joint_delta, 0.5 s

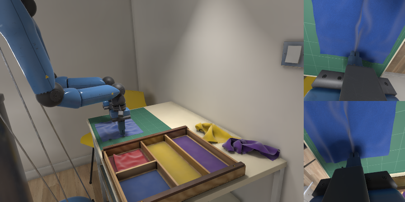R joints -25 4 81 0 -86 -64, 423 -57 815, -1 0 -100, 100 -2 -1, 2. L joints -11 0 87 0 -86 -80, 425 148 817, 0 0 -100, -100 2 0, 2. Torso joints 796. Base. Camera 195 -1021 1286, 37 88 -31, 91 -41 -7

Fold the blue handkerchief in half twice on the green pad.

R503504557500439492498 L503503558500439503498 B500500500
